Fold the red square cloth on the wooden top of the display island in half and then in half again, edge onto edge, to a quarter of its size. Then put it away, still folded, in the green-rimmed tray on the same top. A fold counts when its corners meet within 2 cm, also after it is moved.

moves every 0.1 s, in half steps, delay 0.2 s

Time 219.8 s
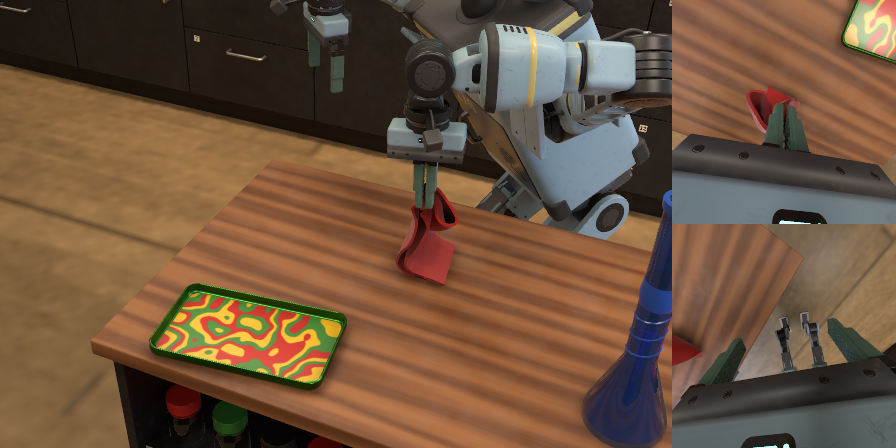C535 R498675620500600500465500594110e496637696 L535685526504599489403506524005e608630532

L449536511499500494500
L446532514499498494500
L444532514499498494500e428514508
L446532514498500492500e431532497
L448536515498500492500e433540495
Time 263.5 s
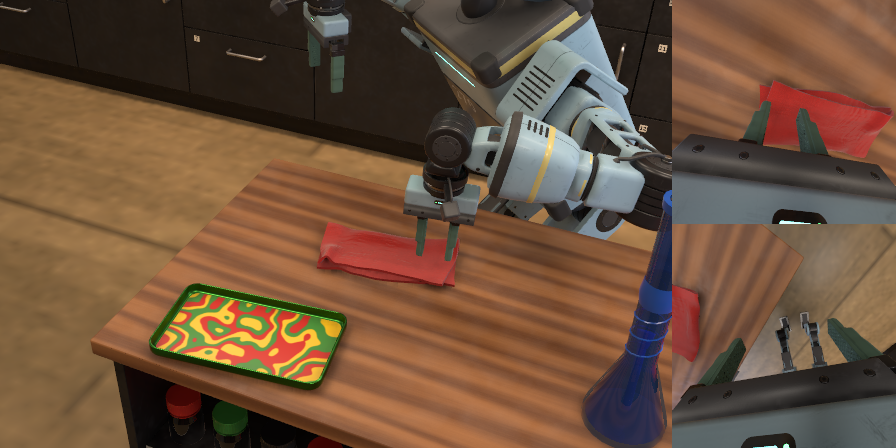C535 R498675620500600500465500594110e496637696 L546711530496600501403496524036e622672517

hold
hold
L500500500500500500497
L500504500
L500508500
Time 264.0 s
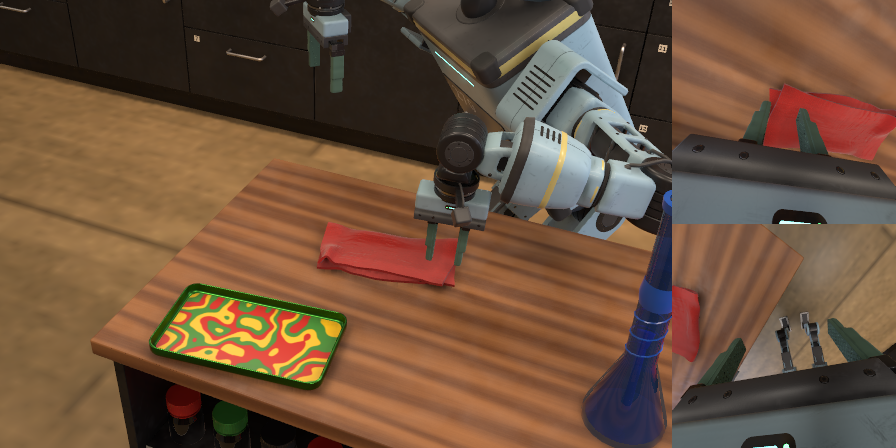C535 R498675620500600500465500594110e496637696 L547711529496600501403496524033e624673517

L502512500500500502500
L504512501
L504510501
L502510500
L502510500499500502500
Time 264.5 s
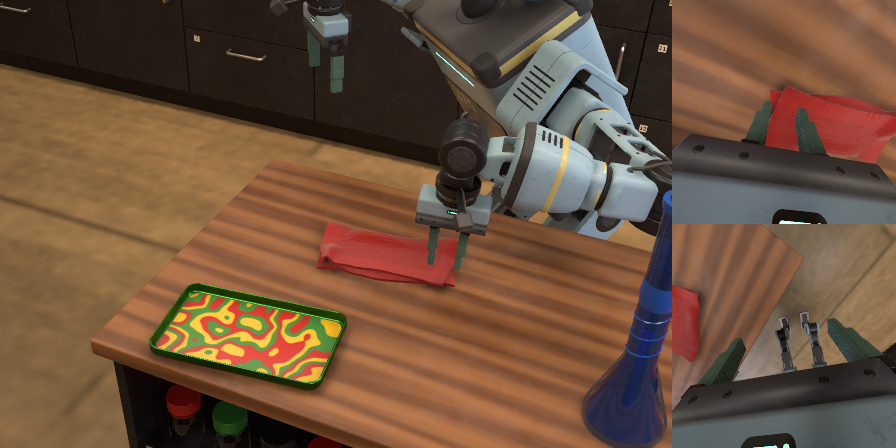C535 R498675620500600500465500594110e496637696 L548714530495600502403495524033e625674518

L504512499
L504512501500502502500
L502512501
L500510500
L500510500
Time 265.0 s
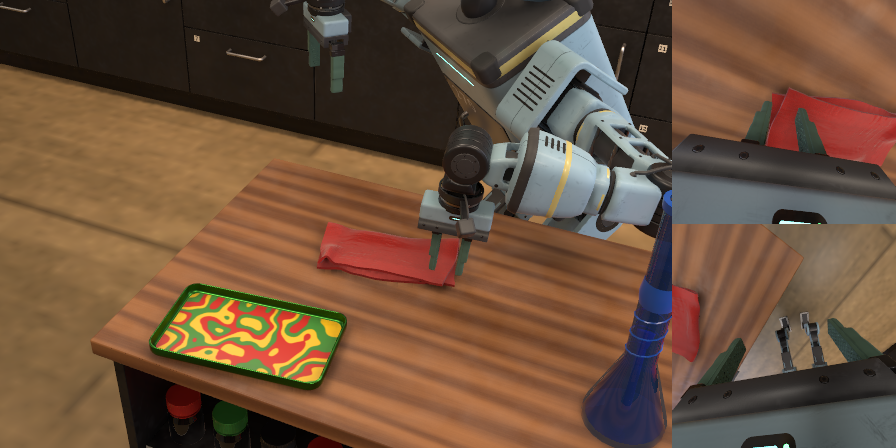C535 R498675620500600500465500594110e496637696 L549717530494600501403494525033e627676518

L500512500
L500512500
L500512500
L502512500
L502512500
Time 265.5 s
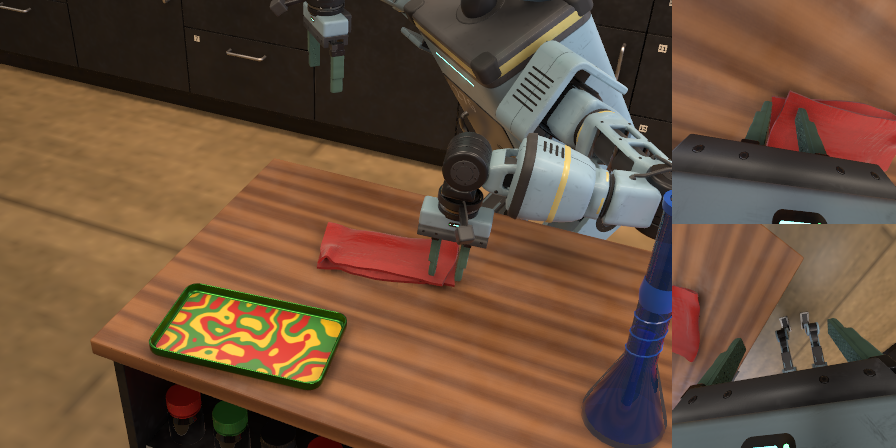C535 R498675620500600500465500594110e496637696 L549720530494600501403494524033e627676518

L500512500500500500497
L500498500500500500509
L502498500
hold
hold
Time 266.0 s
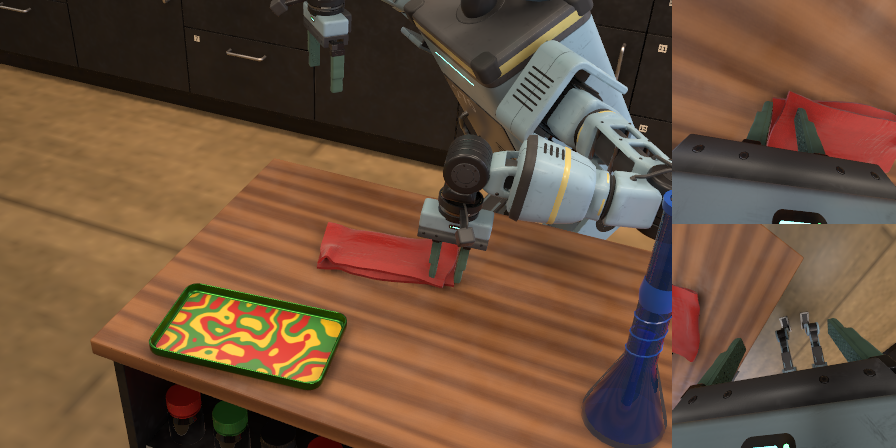C535 R498675620500600500465500594110e496637696 L549721530493600501403493524032e628677518

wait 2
L498502500500500500493
L498504500500500500490
L496504501499500496492
L494502501498500492490
L494502500497500486500
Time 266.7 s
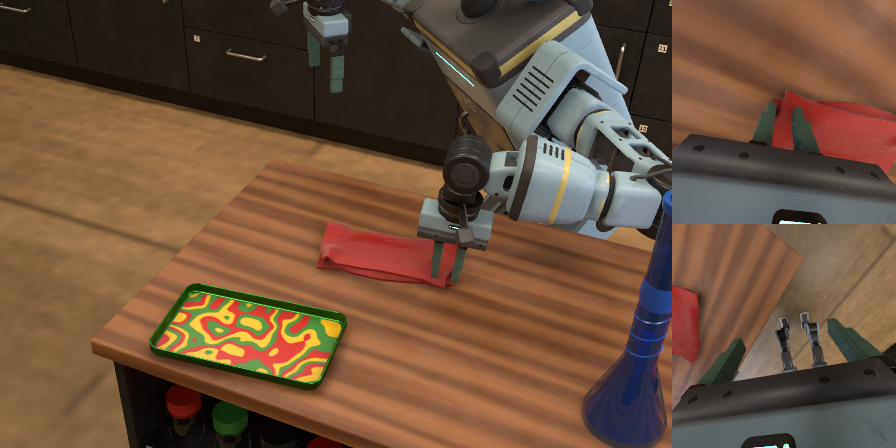C535 R498675620500600500465500594110e496637696 L548721530493600501403493524022e628677518

L494502500496500483500
L492502502495500479500
L492502502495498479493
L494502501496500483493
L498504500
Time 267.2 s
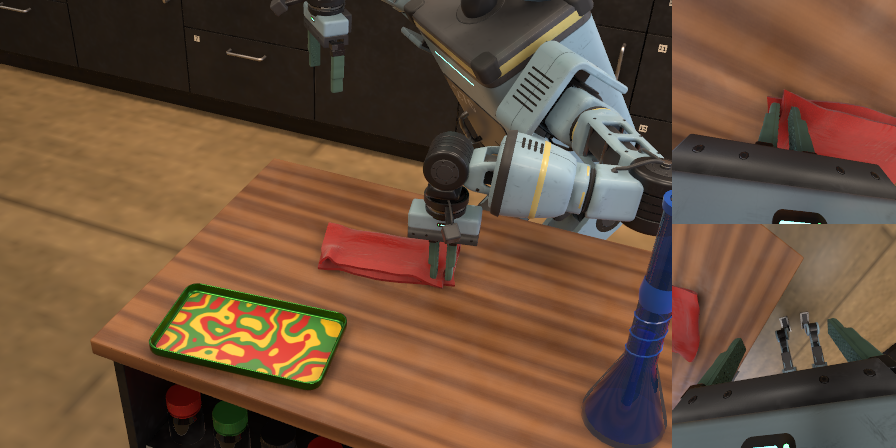C535 R498675620500600500465500594110e496637696 L547720530506600498403506524013e619672517

L496494501503500503500
L492482502506498517500
L489466505506500525500
L490456509506500525500
L494470508504500515500
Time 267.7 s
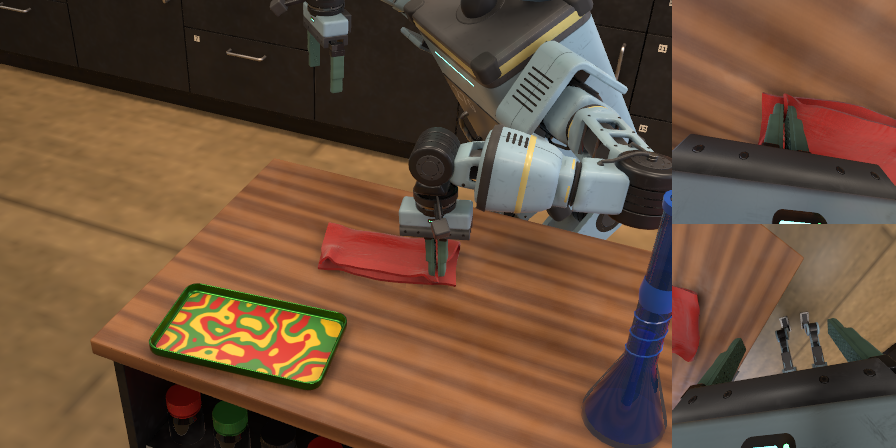C535 R498675620500600500465500594110e496637696 L545717530505600499403505524005e618670517

L497488503
hold
hold
L506496500501500506500
L511492503503500514500
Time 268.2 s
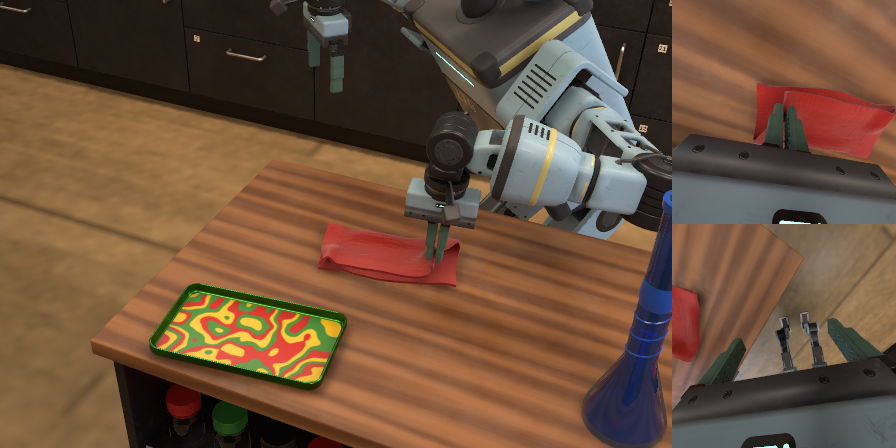C535 R498675620500600500465500594110e496637696 L544712532496600501403496524005e620671517

L517494504505500519500
L521498503505500521500
L519502501505500519500
L515504500504500515500
L508504500
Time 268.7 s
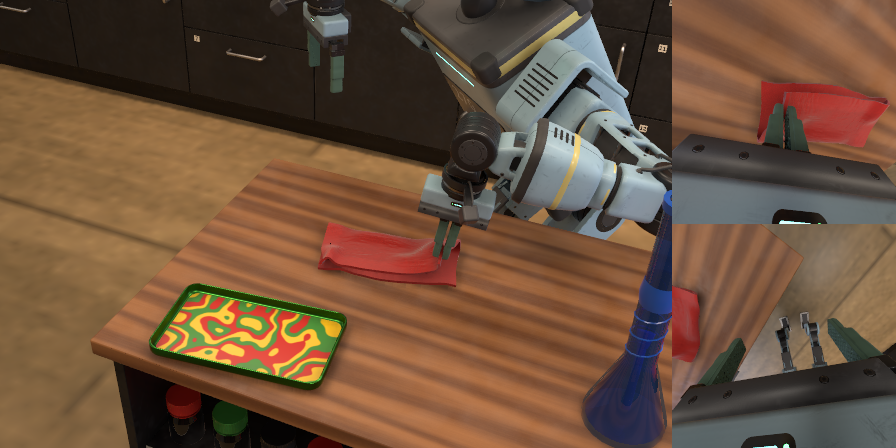C535 R498675620500600500465500594110e496637696 L548711532481598504405481524005e632679519

hold
hold
L503506495501500504500
L506514492502500508500
L506522492504502507500
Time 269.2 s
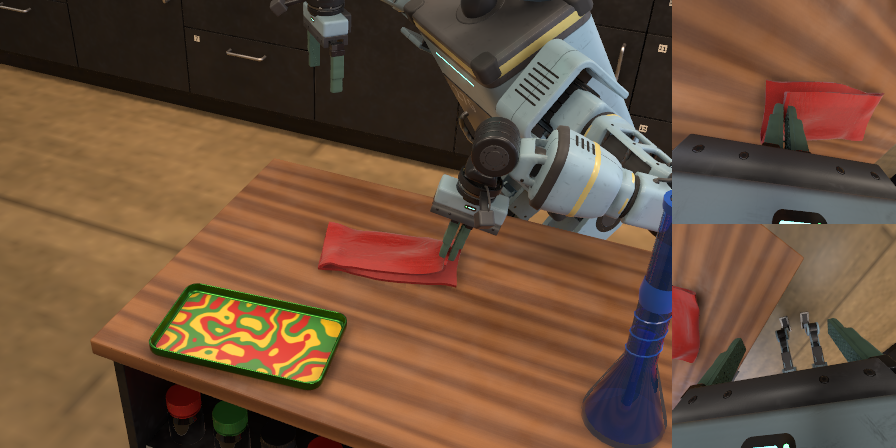C535 R498675620500600500465500594110e496637696 L549712532476597506406475523005e636682520

L507526496502502508500
L506524499502500508500
L506518500501500506514
L508508498500500500500
L510496498498500492519
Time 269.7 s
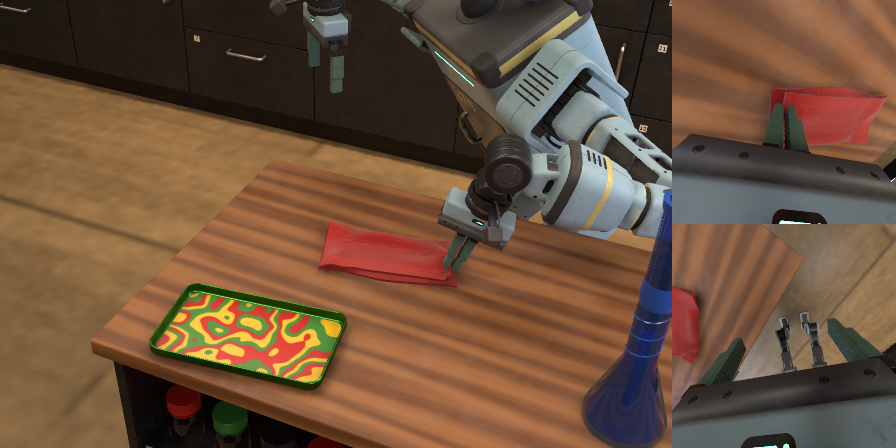C535 R498675620500600500465500594110e496637696 L551717531470595508408469523004e641687523

L510488498497500486500
L510484498496500483510
L508472500495498479500
L505462503495498479509
L494466518496500485500
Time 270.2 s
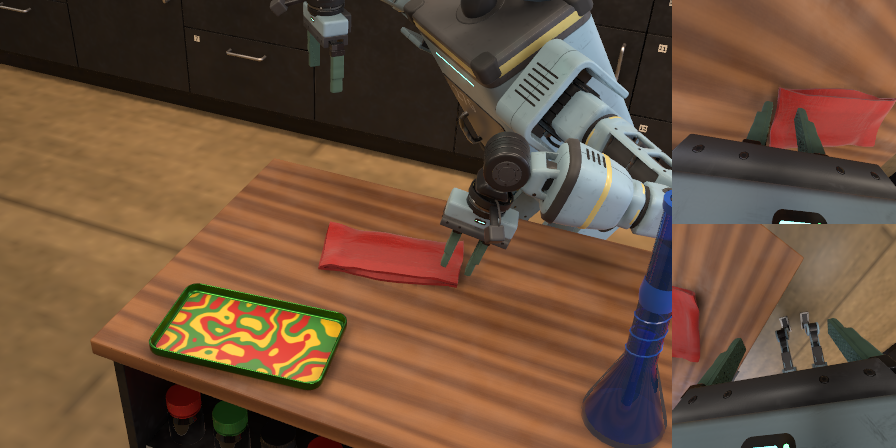C535 R498675620500600500465500594110e496637696 L553716530477597506406476524035e639685522

L489476528
L491486523
L496496509500500498500
hold
hold
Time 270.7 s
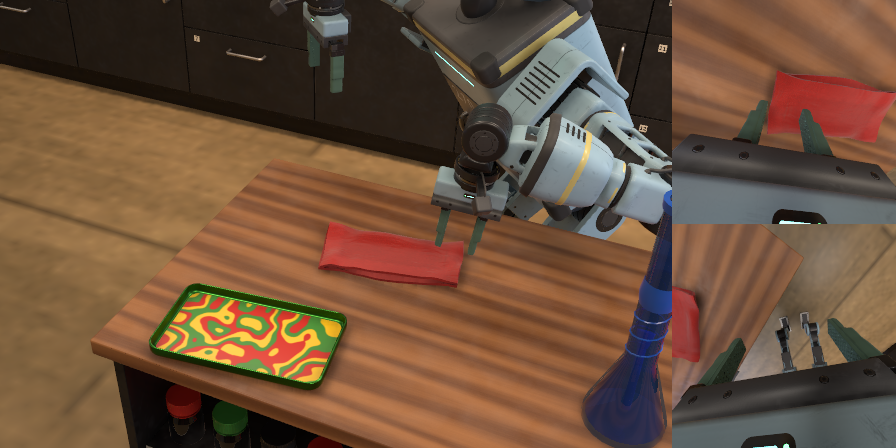C535 R498675620500600500465500594110e496637696 L552709535488599503404487524044e631677519

L504530501
L507554504502500501500
L505542505
hold
hold
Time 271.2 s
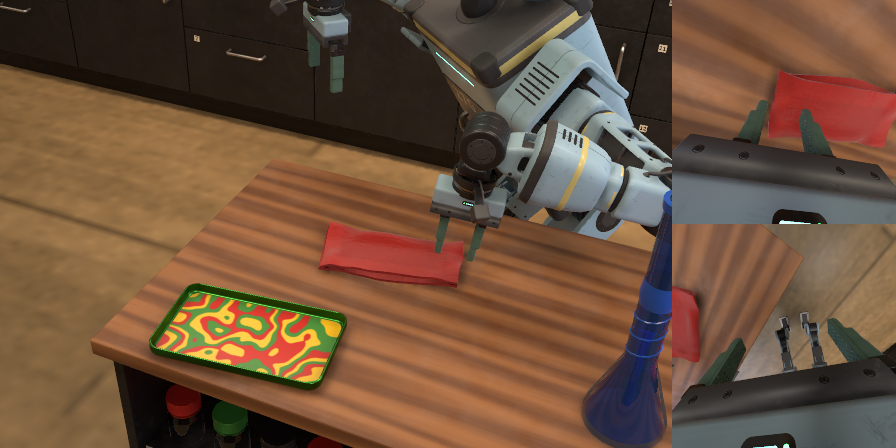C535 R498675620500600500465500594110e496637696 L553716535488599504404488524044e633680519

hold
hold
L500504500498500500500
L500510500
L500512500
L500512498
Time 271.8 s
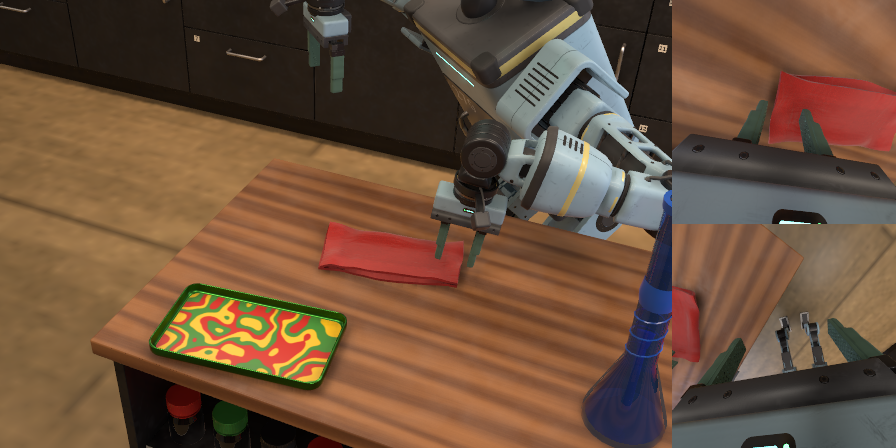C535 R498675620500600500465500594110e496637696 L553717536488599503404488524044e633680519

L500512500
L500512500
L500512500
L500512500
L500510500
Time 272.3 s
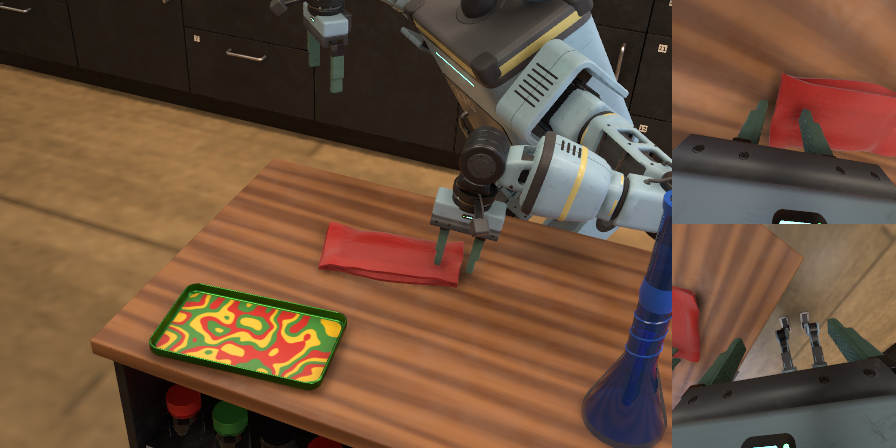C535 R498675620500600500465500594110e496637696 L553720535488599503404488524044e633681520

L500512500
L500500500
hold
hold
hold
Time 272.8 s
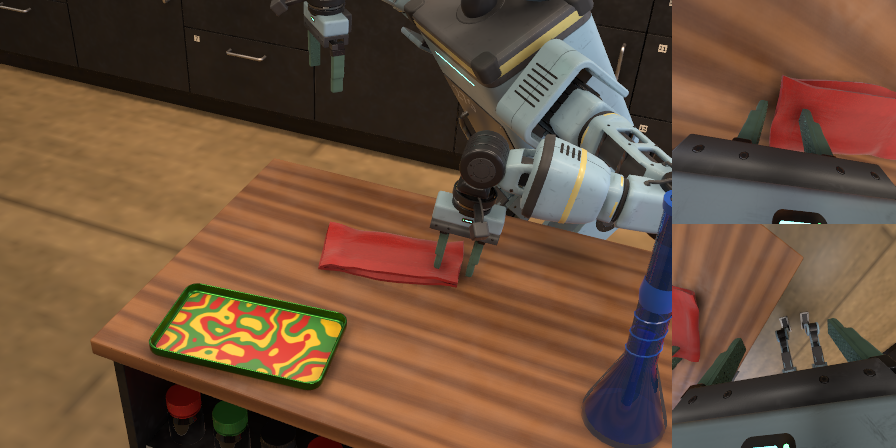C535 R498675620500600500465500594110e496637696 L553721536488599503404488524043e634681520

hold
hold
L500502500500500500489
L500504500
L498508500500500500486
L494508501501500504500
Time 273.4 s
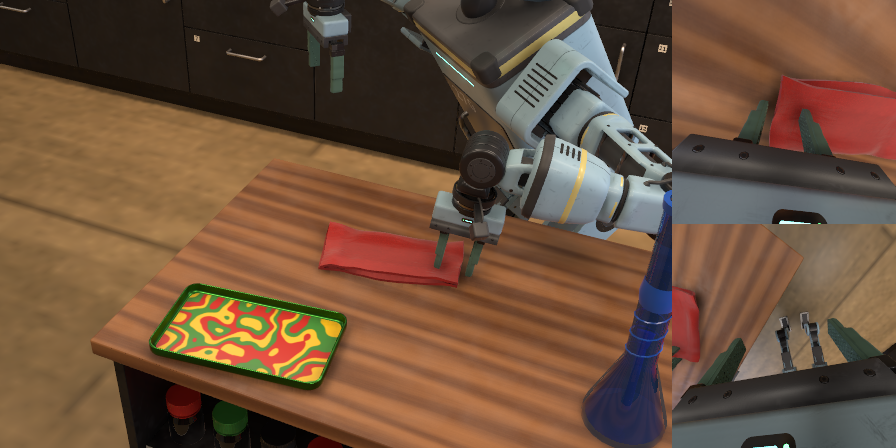C535 R498675620500600500465500594110e496637696 L553721536488599503404487524033e634681520

L490506502502500508490
L486506503503500514500
L486506503504500515491
L492506502503500512491
L496506501501500504493
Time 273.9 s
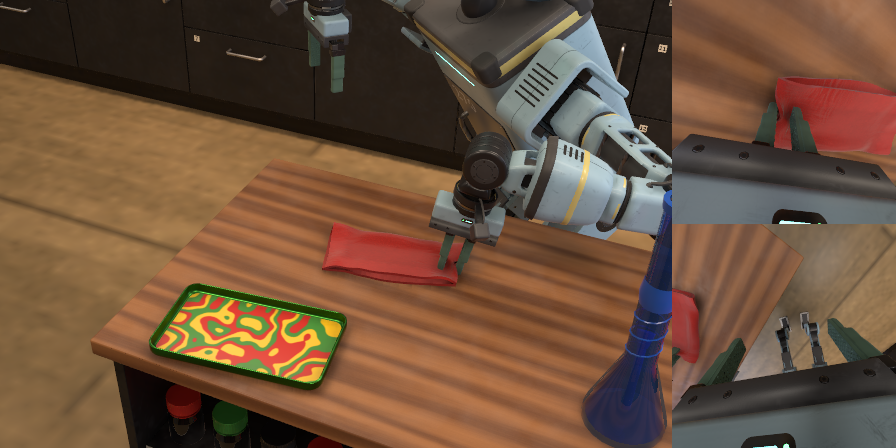C535 R498675620500600500465500594110e496637696 L551721536481598504405481523019e635682520

L496506501500500500493
L496504499500500500495
L496490499500500500495
L496478501
L496482501
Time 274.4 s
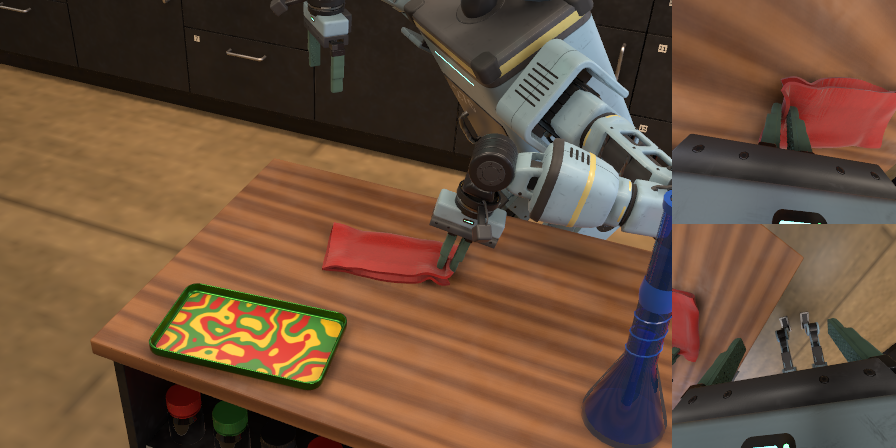C535 R498675620500600500465500594110e496637696 L550721536476597505406476523008e637684521

hold
hold
hold
L494482501500500494490
L488464503499500490500
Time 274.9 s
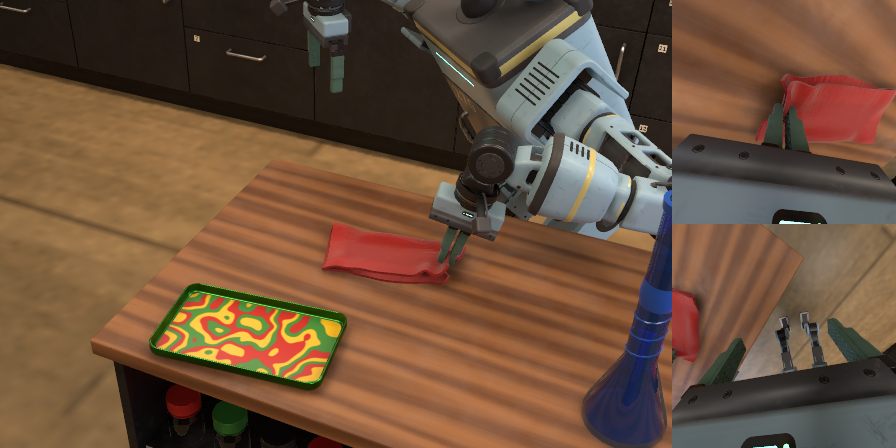C535 R498675620500600500465500594110e496637696 L549718536476597505406476523005e636683520

L475452506496500485500
L463450509495500479500
L449458511494500475500
L441470513493500473500
L435482513493498473500e387432510
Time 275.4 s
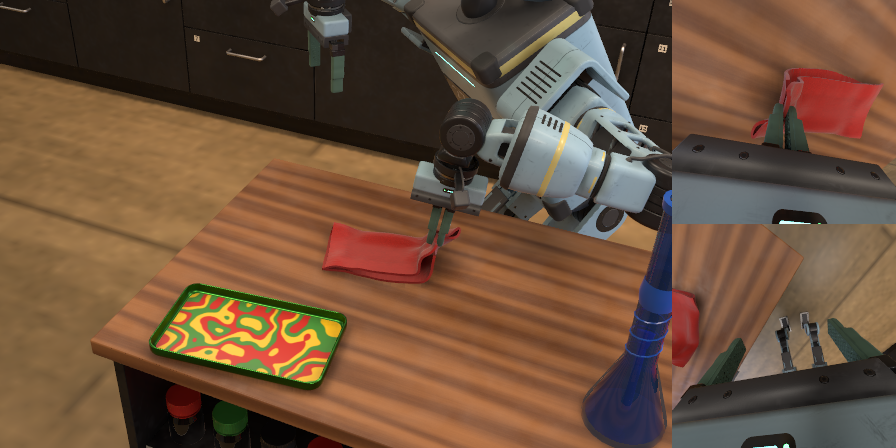C535 R498675620500600500465500594110e496637696 L541706538492600502403492524005e618667517

L431492514494496475500e385444519
L429504514494496475500e387460525
L433512513494496475500e391468532
L436522514494496475500e394480537
L439526512494498477500
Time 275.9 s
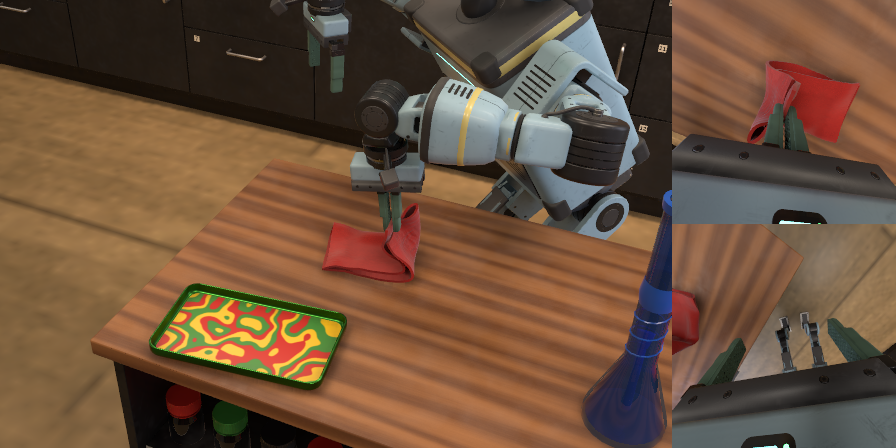C535 R498675620500600500465500594110e496637696 L523705542517598496404518521005e588653523

L449528509495500479500
L463524507496500485500
L481514505498500490500
L494504501
hold
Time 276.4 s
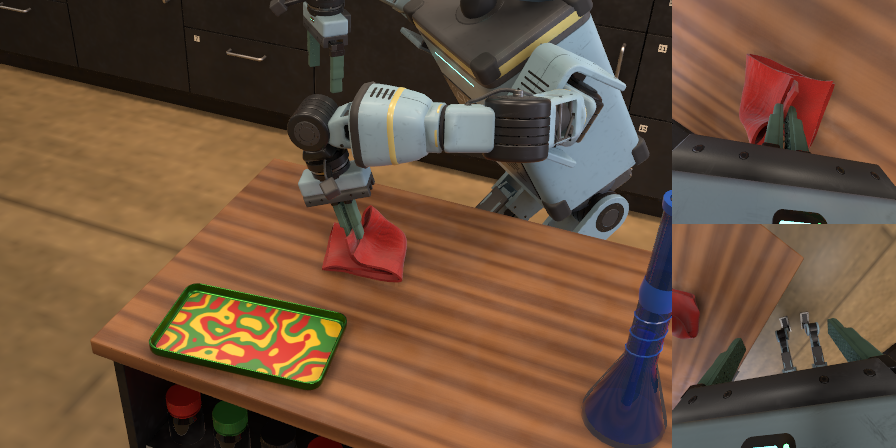C535 R498675620500600500465500594110e496637696 L511710544533594493408534519004e569652531

hold
hold
L493502498496500499500
L487502497491500498500
L481506499489500497500
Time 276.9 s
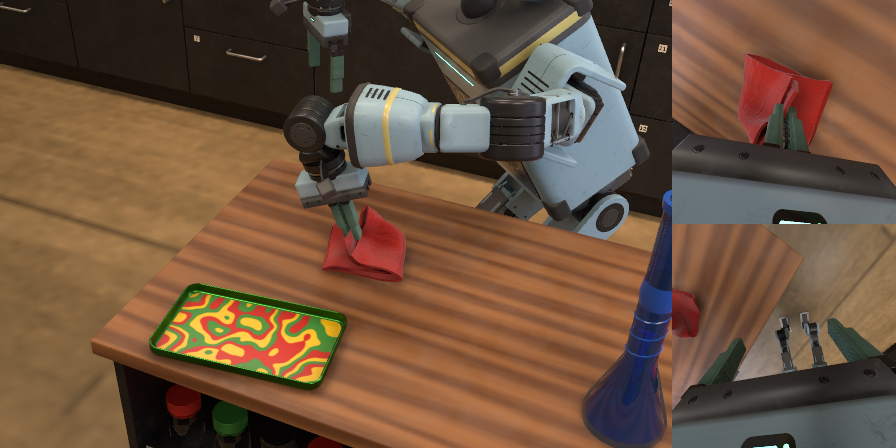C535 R498675620500600500465500594110e496637696 L511711544534594492408535519004e567652532

L477508498488500495500
L477512500489500497500
L481514499489500499500
L485516500491500498500
L490514501e485514506
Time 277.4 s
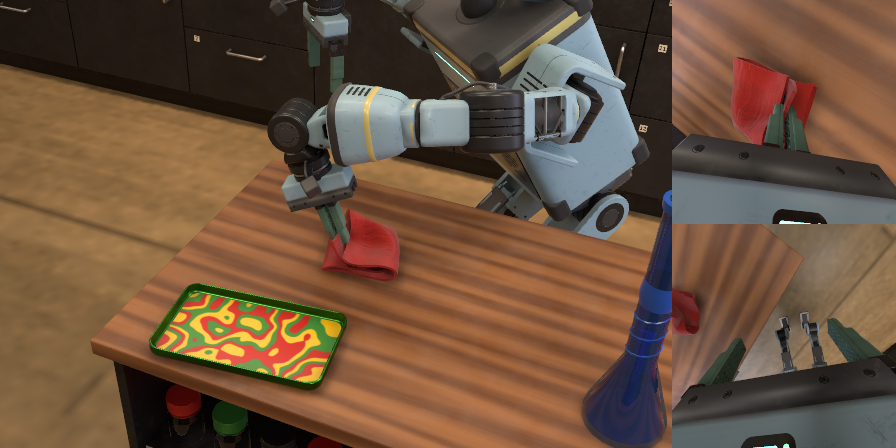C535 R498675620500600500465500594110e496637696 L506713544537592484409539515004e561652536

L494508500
hold
hold
hold
L499498502503500505526
L497494503507500513540
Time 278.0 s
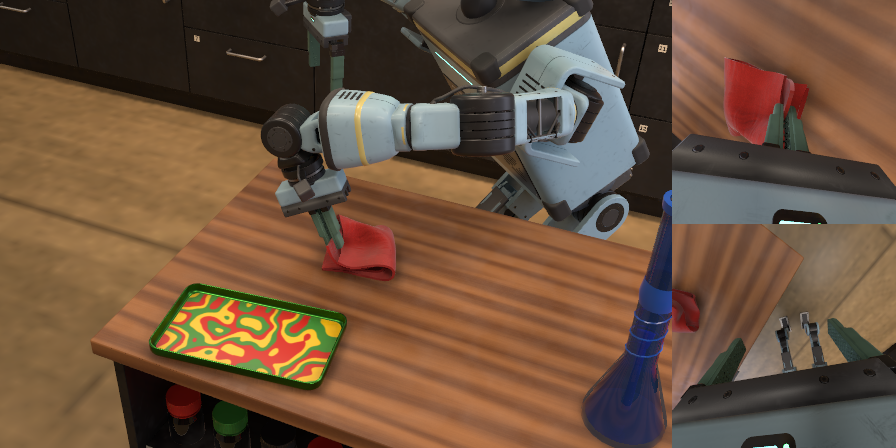C535 R498675620500600500465500594110e496637696 L504715544537591481409540514004e557654538

L495488503511502518536
L494482501513504519526
L498472499514504521500
L504464493515504525494
L518466481515504527500
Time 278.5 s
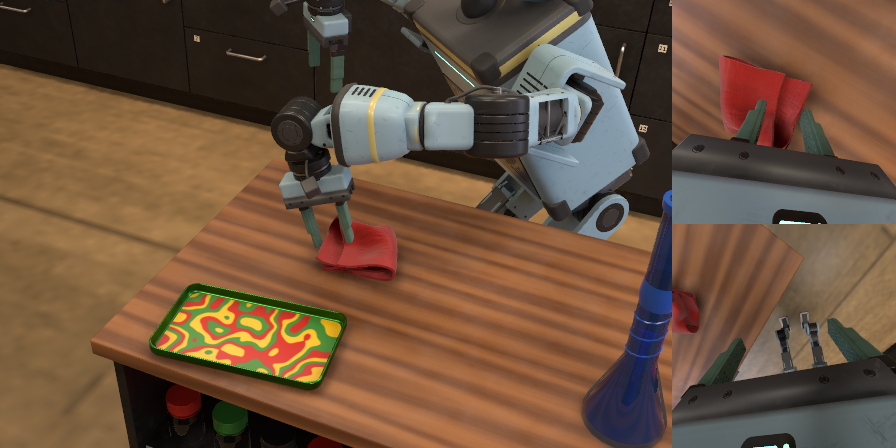C535 R498675620500600500465500594110e496637696 L503712544524596488405526519050e565652533

L525474475515504527500
L518486483511504518500e552516470
L507496494503502505500
hold
L498500500
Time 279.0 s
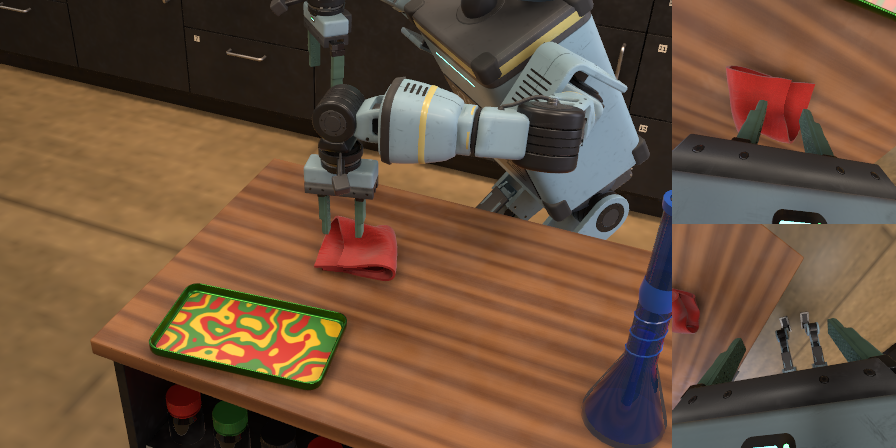C535 R498675620500600500465500594110e496637696 L507705540504600499403504524045e580654525

hold
hold
hold
hold
L509530487500500498488
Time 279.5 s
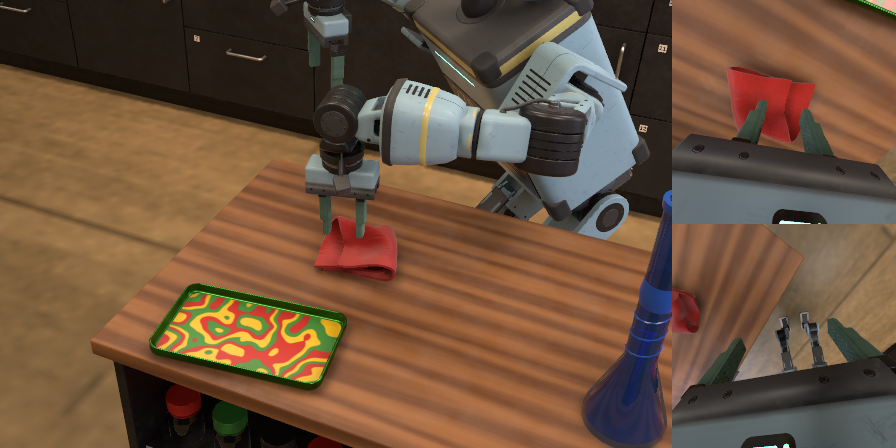C535 R498675620500600500465500594110e496637696 L507705540504600499403504524045e579653525

L516556475499500496500
L513546480499500496500
L505516495
hold
hold
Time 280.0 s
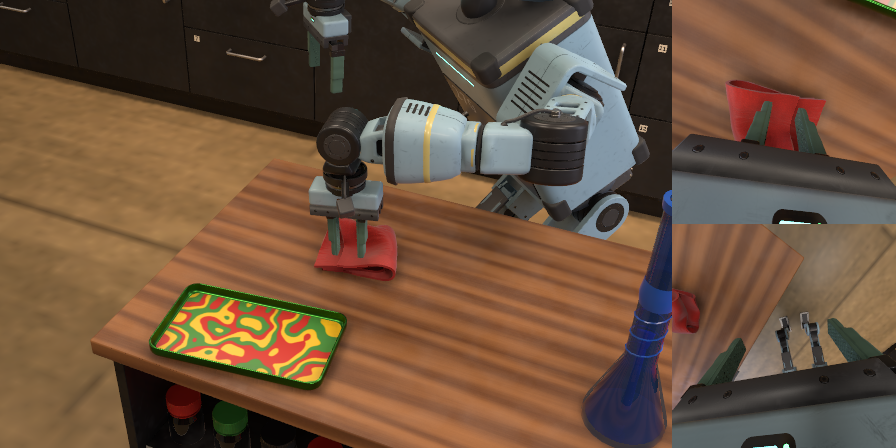C535 R498675620500600500465500594110e496637696 L509714537507600498403507524033e581656524

hold
hold
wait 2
L500502500
L500508500
L500512500
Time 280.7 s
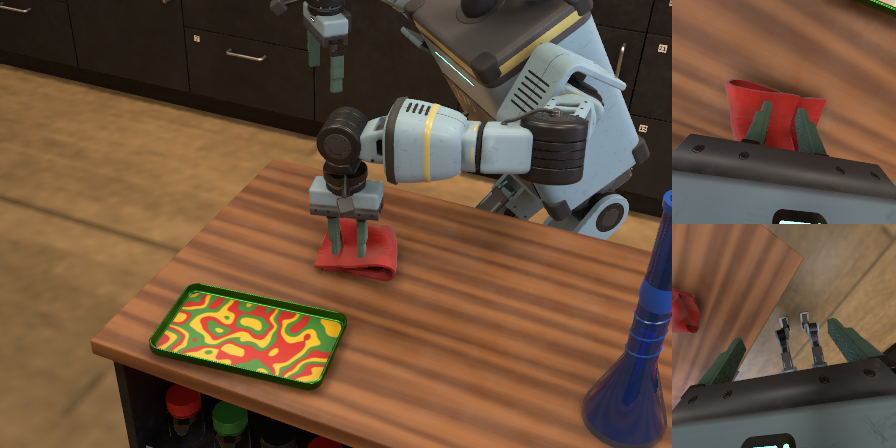C535 R498675620500600500465500594110e496637696 L509713537506600498403507523033e581656524

L500512500
L500512500500502500500
L500512500
L502512500
L502512500
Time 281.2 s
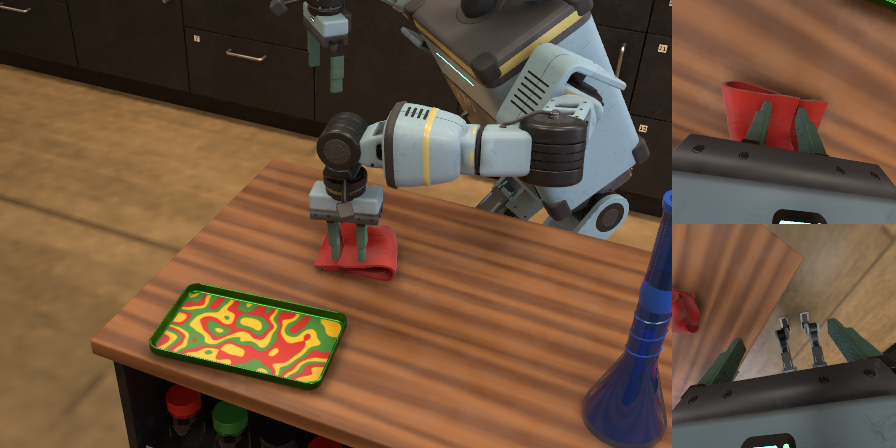C535 R498675620500600500465500594110e496637696 L509716537506600498403507524033e581657523

L500512500
L500512500
L500500500
hold
hold
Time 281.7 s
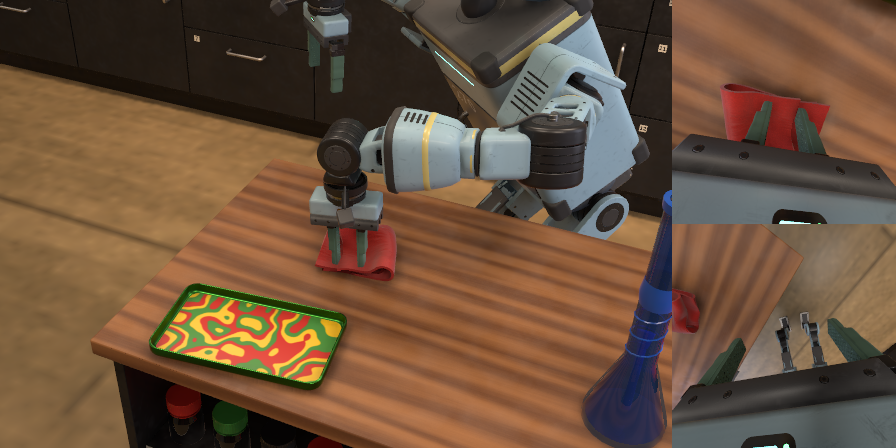C535 R498675620500600500465500594110e496637696 L509718537506600498403506524032e581658523

hold
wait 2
L502504500502500500493
L502504500502500500490
L504504499500500502490
L506502499501500506490
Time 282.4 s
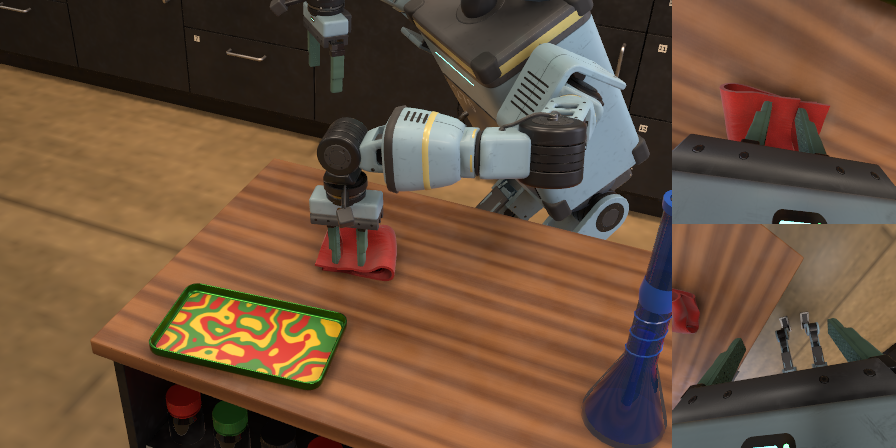C535 R498675620500600500465500594110e496637696 L509718537506600499403507524024e581658523

L508500498503500512500
L508500498504500515500
L508500498505500519500
L508498498505500521492
L506498499504500517492
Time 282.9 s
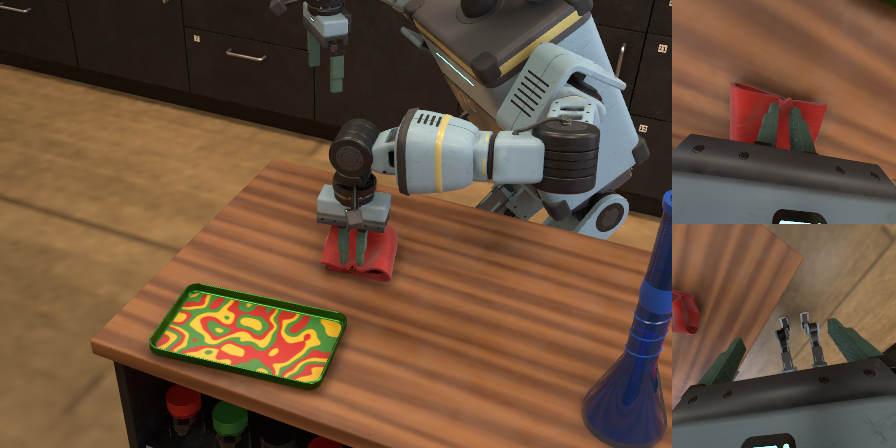C535 R498675620500600500465500594110e496637696 L510718537497600501403497524015e589659520

L506500499502500510495
L506494499499500494500
L505486497495500481500
L501476498493500471500
L498470499492500469500
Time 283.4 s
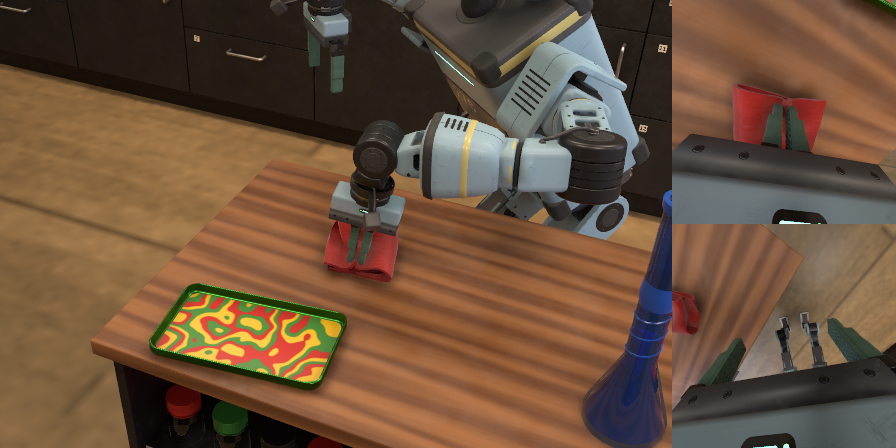C535 R498675620500600500465500594110e496637696 L512716536490600502404490524006e592659520

L498478500495500479500
hold
L502500500500500498490
L500500500
hold
